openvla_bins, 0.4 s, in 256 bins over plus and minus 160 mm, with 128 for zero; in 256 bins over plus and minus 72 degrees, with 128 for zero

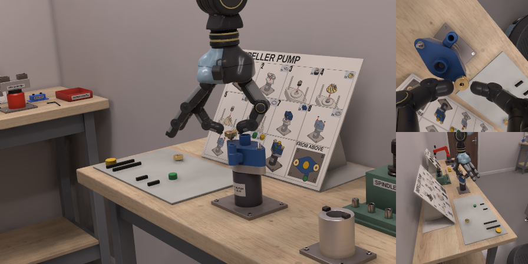R 67 -2 1360, 8 97 24, -96 1 28, 26, tips 0 -25 158, 30 118 162, 0 24 161, -30 118 162. Base. Camera 1334, -8 -97 -24

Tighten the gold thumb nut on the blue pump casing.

127 128 127 124 74 115 41 128 128 128 128 130 127 128 128 128 128 131 125 128 128 128
